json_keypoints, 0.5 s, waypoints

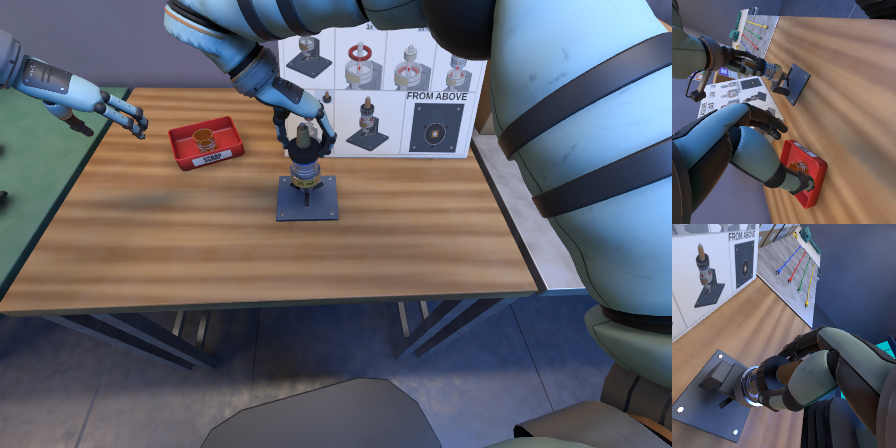R 518 -70 144, -1 0 -100, -36 -93 0, 44, tips 14 11 104, 18 68 105, 3 69 105. L 586 212 163, 33 -2 -94, 16 99 4, 62, tips 13 -2 105, 18 -77 106, 4 -76 105. Base. Camera 150 -19 454, 55 -17 -82, -24 -97 4
{"right": {"points": [518.9, -69.3, 264.4, 529.5, -39.5, 144.2, 506.3, -99.5, 144.5], "thumb": [13.9, 11.3, 104.4], "index": [18.5, 67.6, 105.1], "middle": [3.4, 69.0, 105.2]}, "left": {"points": [545.8, 213.7, 276.3, 592.5, 251.7, 164.8, 579.4, 171.4, 161.7], "thumb": [13.0, -2.2, 104.8], "index": [17.6, -76.6, 105.5], "middle": [3.5, -76.0, 105.1]}, "base": [0.0, 0.0, 0.000]}

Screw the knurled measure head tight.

{"right": {"points": [515.5, -69.0, 263.6, 539.9, -67.7, 143.5, 490.6, -70.2, 143.6], "thumb": [11.6, 23.6, 103.5], "index": [17.9, 56.4, 104.5], "middle": [3.4, 61.0, 104.2]}, "left": {"points": [545.1, 213.7, 276.8, 591.8, 251.7, 165.2, 578.6, 171.0, 162.2], "thumb": [13.1, -1.4, 104.8], "index": [17.6, -76.7, 105.5], "middle": [3.6, -75.9, 105.9]}}
